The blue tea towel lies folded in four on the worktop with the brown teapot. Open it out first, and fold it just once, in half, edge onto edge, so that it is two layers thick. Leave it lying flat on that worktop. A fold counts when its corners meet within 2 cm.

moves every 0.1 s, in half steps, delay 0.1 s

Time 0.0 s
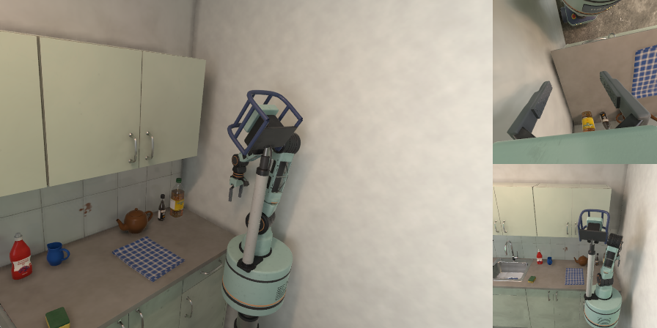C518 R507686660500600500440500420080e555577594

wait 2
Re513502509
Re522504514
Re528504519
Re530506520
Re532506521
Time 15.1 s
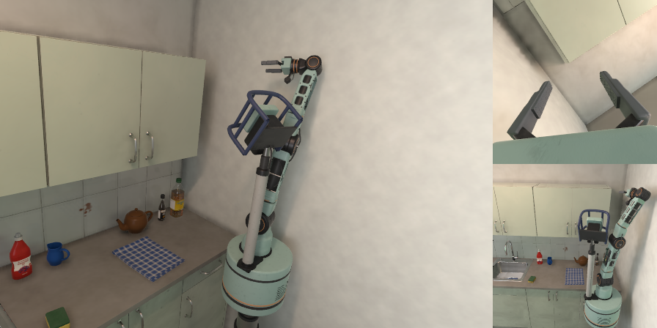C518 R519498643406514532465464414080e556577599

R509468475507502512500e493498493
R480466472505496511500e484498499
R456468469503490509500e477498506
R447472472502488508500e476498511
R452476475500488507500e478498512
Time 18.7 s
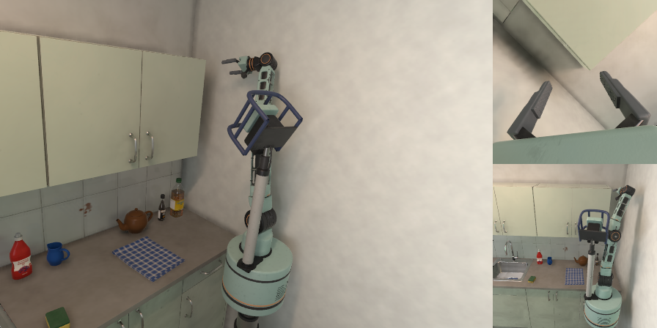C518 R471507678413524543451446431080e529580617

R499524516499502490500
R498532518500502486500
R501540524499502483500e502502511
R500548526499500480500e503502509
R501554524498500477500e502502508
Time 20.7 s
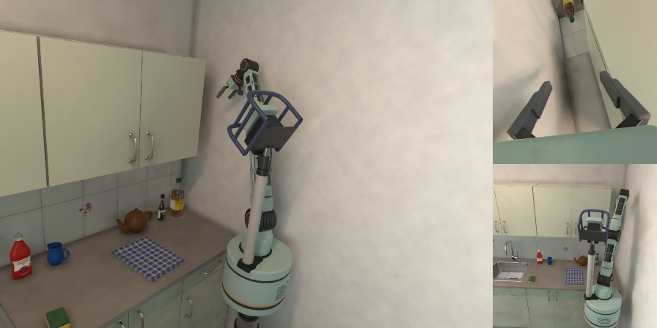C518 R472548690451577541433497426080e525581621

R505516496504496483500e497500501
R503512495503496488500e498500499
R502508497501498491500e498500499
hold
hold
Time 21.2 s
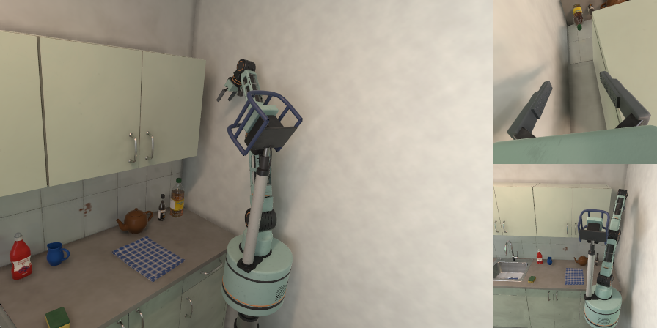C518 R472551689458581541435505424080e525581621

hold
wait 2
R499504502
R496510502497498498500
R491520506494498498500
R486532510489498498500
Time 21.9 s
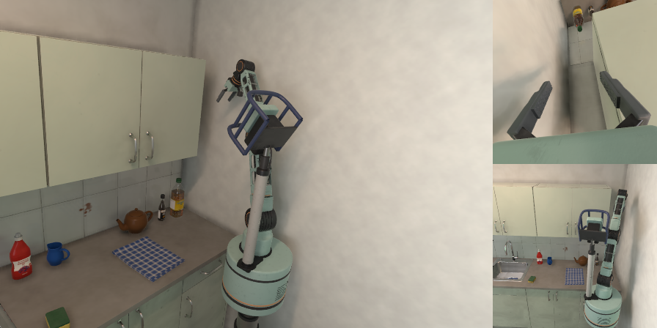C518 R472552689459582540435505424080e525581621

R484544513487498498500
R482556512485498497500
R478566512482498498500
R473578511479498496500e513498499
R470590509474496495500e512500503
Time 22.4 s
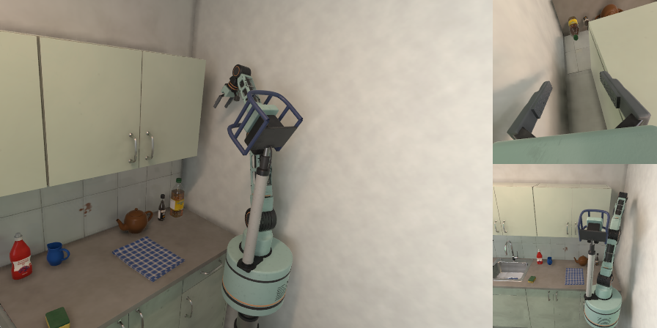C518 R468563692460586531436498423080e526581620

R470602506473496494500e513498502
R469612499471496493500e514498497
R470620487471498493500e513496494
R473630482471500490500e512498493
R481644478468502486500e509498494
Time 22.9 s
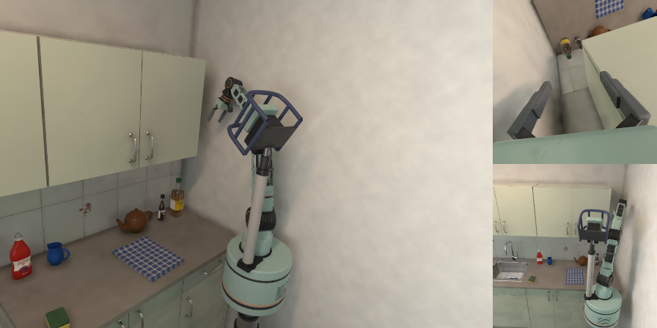C518 R461586692463592512438485423080e529580620

R493658478468506479500
R509674479471510471500
R526684479474512463500
R542686473474512459500
R554682461474512459500
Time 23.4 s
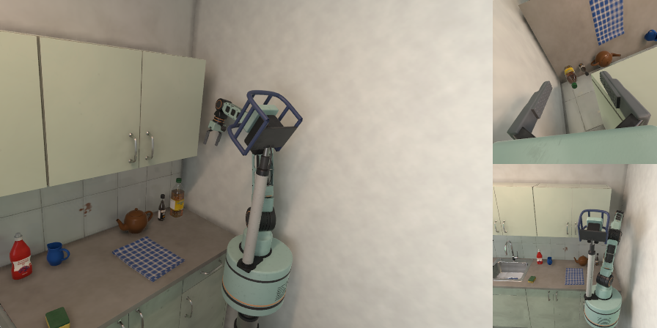C518 R462622688481598492430481431080e529580619

R562676453477510458500
R571666444479508460500
R576654435482506459500
R581640431480506461500
R583626428482504462500
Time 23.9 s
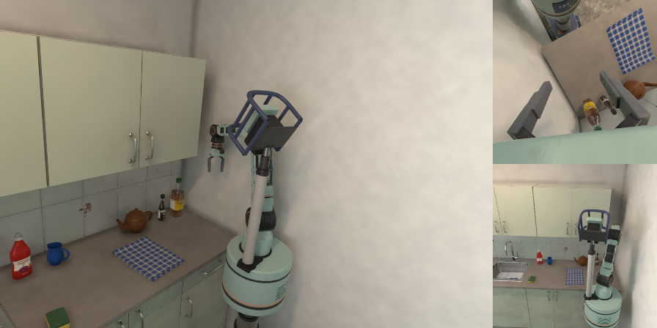C518 R475658677510597477422493438080e528580620

R583610428484502466500
R581596429485500468500
R577582431487500472500
R571570436489500473500e489500498
R565556442491500477500
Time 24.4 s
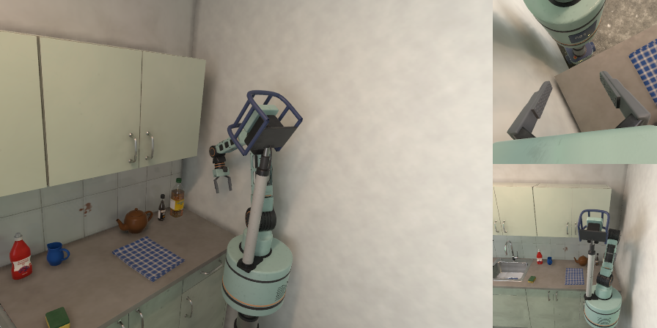C518 R492681662531588466420505440080e527581621

R555544450492498480500
R546532459493498486500
R536524471495498489500
R523514479497500493500
hold
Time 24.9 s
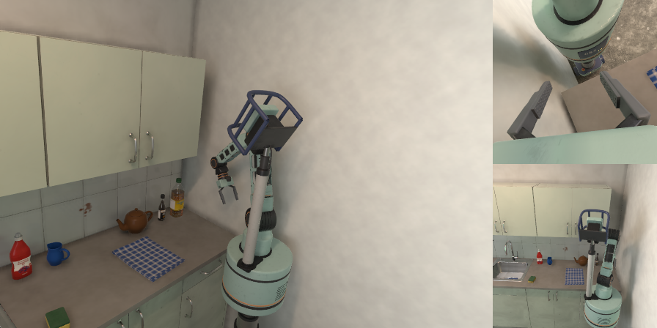C518 R503689653542582461422511438080e526581620

R504502493
hold
hold
R500500500
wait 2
R493504503500498500500
R479514510503492502500
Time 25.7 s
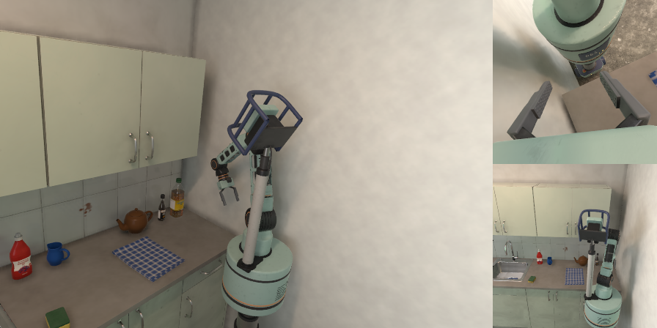C518 R504690652543581461422512439080e526581620

R457530517506484506500
R431548524509476511500
R406566526513468513500e441524535
R378580525514462519500e425532537
R353594516516456523500e410540534
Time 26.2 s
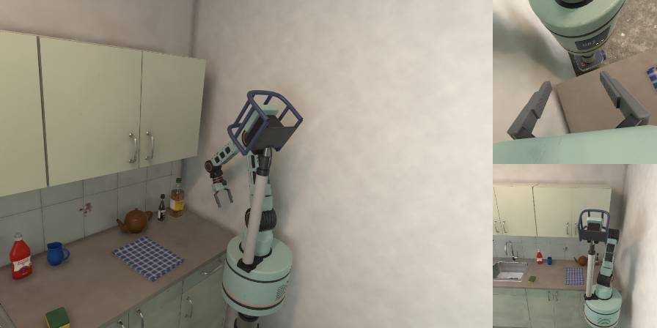C518 R494697656543585470429511430080e520583625

R331604501516450527500e401548533
R316614481513446530500e391556527
R302618458511444534500e385562515
R299620434507446536500e382566504
R306616413505448537500e384568491
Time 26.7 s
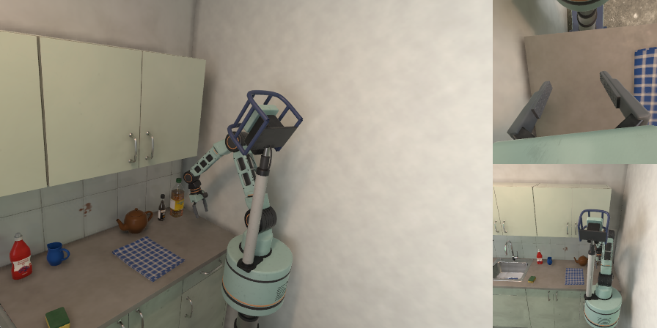C518 R459719655533594493457508410080e498594632

R322610396502450537500e391568480
R340602387498454535500e402566474
R363588385496460531500
R390574394495466526500
R417556412496474521500
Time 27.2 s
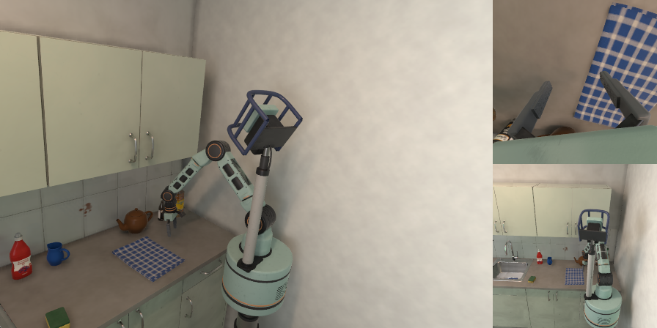C518 R422742635511599501489502401080e475609629

R445538435497482515500
R470520461498490511500
R488508482
hold
hold
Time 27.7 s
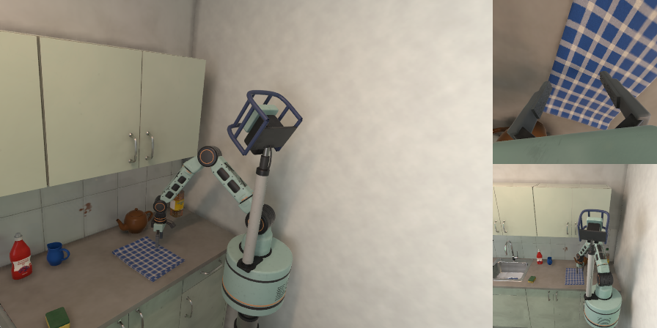C518 R410750622500600500502500400080e468615625

hold
R499532497
R497562493500498500500
R497576493
R497564493
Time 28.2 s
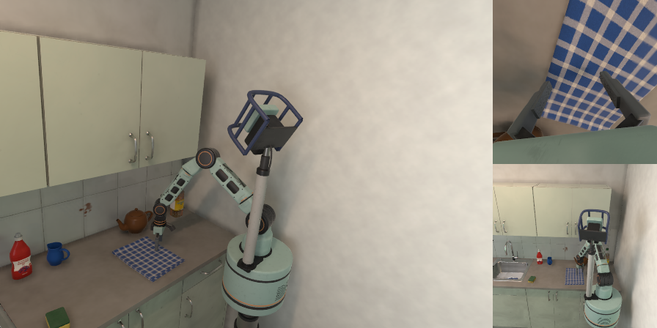C518 R410756621500600500502500400080e465618625

R500544500
R501530498
R500518500
hold
hold
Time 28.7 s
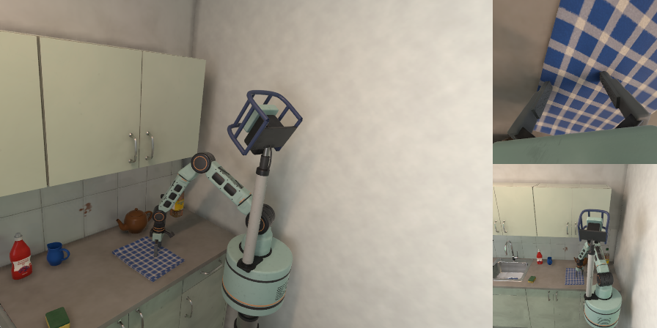C518 R409764621500600500503500400080e460624625

hold
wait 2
R507506486500516500500
R513504473500530500500
R516504461501542498500
R518504459501546498500
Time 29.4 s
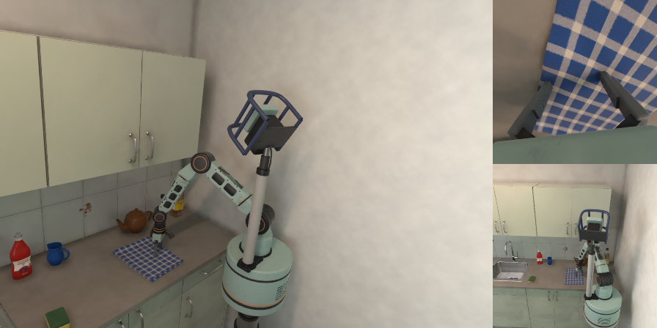C518 R410764619500600500493500400079e460624623

R514504461500546500500
R512504464500546500500
R508504467500546500500
R504504469500548500500
R500504471500548500500
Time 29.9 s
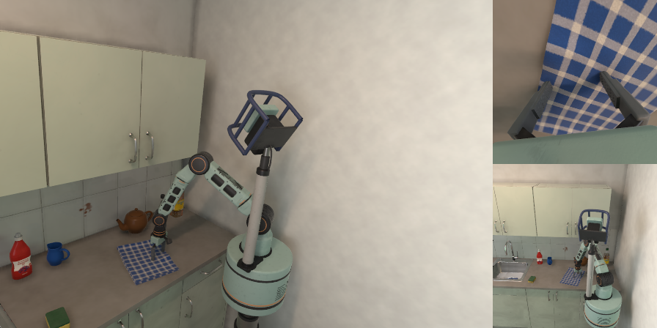C518 R412764611500600500461500408079e459621613

R496504473500548500500
R494504477499546497500
R490504479498546499500
R488504482500546500500
R485504483500548500500
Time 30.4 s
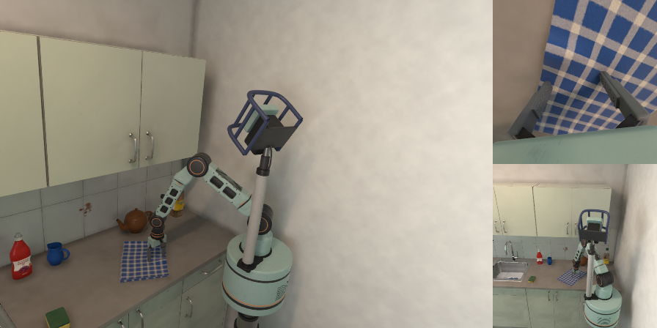C518 R411764606500600500433500426079e457621606

R481504485500548500500
R477504487500548500500
R474504492500548500500
R470504495500546500500
R466504497500546500500
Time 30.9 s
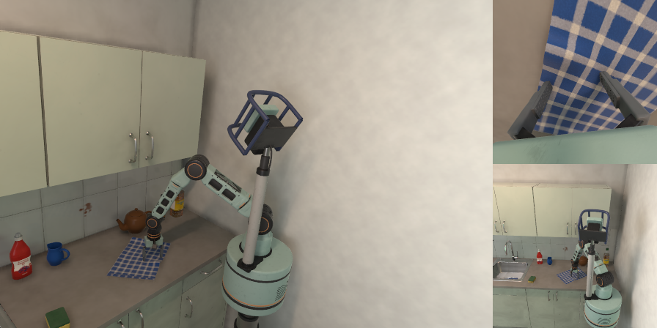C518 R406764603500600500410500456079e455623599

R462504499500546500500
R460504500500548500500
R457504503500548500500
R453504505500548500500
R448504509500544500500
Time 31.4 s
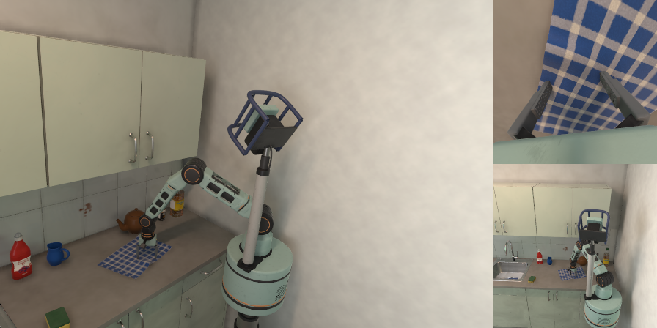C518 R399764604500600500401500485079e453627595

R440504515500532500500
R434504516
R450504515
R473504508500502500500
hold
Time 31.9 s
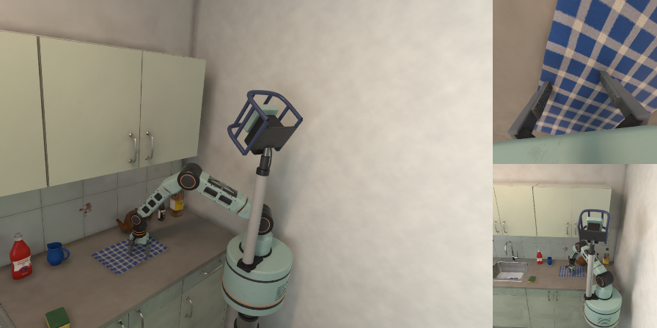C518 R387764606500600500400500502079e450634594

hold
hold
R496486495503488502500
R496470488509474504493
R492460476513464506500
R492458466514460507488
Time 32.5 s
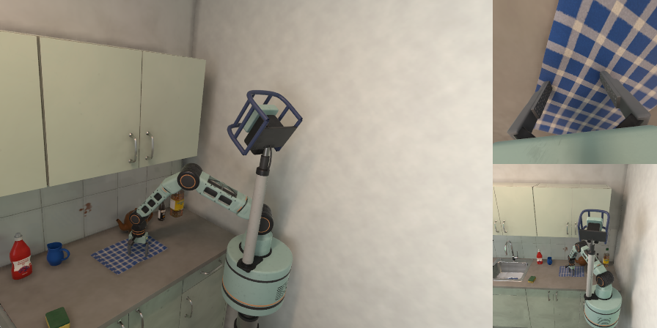C518 R386763606499600502400499497080e450633593

R488464461514460507500
R485472457514460507483
R483480453514460507500
R483484450514460507492
R483488450514460507500
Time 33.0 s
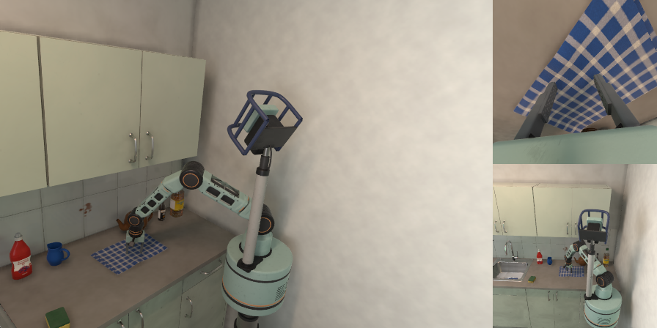C518 R384756598492599511405496468059e453628584

R482490447513460506495
R482494447513460506500
R481496449514460507500
R479498448514460507500
R480502446514460507500
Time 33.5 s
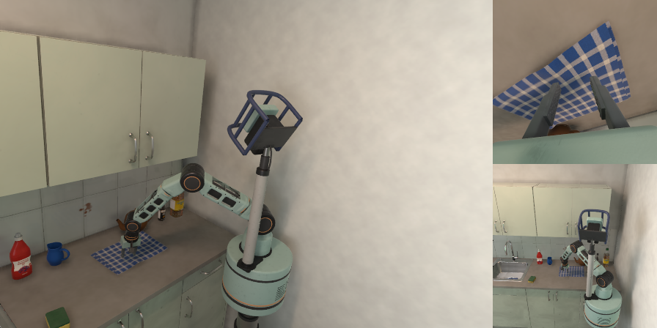C518 R379754587483597517419496441046e455627574

R483510450514460507500
R485518457513462506500
R491516470509472504500
R495508485
hold
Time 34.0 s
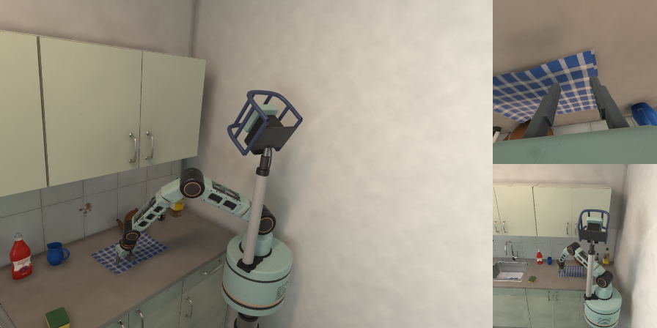C518 R376756577474594520439500421046e456630566

hold
R508522496500490500500
R514546493500482500500
R516556494500482500500
R511548495500488500500
